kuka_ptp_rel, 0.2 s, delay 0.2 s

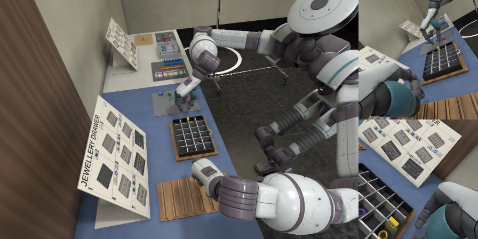R joints 125 43 -82 119 55 -84 71, 738 -65 69, 6 0 -100, 100 8 6, 7, tips 21 39 153, 23 78 155, 9 54 93. L joints 99 52 -36 76 107 -89 -55, 815 373 92, 5 -20 -98, -25 95 -20, 0, tips 45 -96 117, 40 -136 150, 7 -50 80. Torso joints 280. Base. Camera 966 719 742, -17 -71 -68, -96 28 -5

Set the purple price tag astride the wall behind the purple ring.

R: PTP_REL {A1 -0.61, A2 3.11, A3 0.84, A4 -0.66, A5 4.52, A6 5.03, A7 -10.39}
